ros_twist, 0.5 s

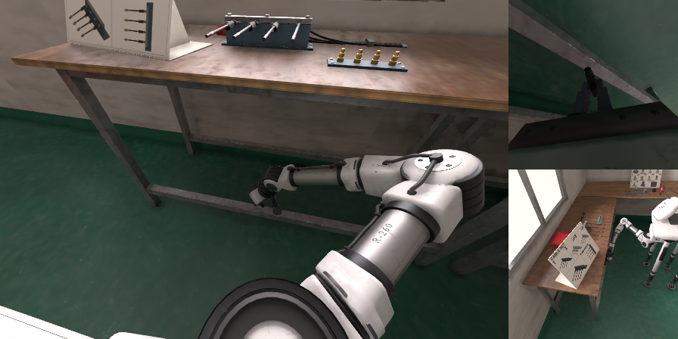R 692 105 265, 23 29 -93, -79 62 0, 13. Base. Camera 249 18 904, 68 16 -71, 23 -97 0

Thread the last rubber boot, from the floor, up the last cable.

twist: {linear: {x: -0.160, y: 0.026, z: 0.006}, angular: {x: 0.00, y: -0.01, z: 1.33}}
gripper: {position: 0.008}
cmd_vel: {linear: {x: 0.000, y: 0.000}, angular: {z: 0.000}}
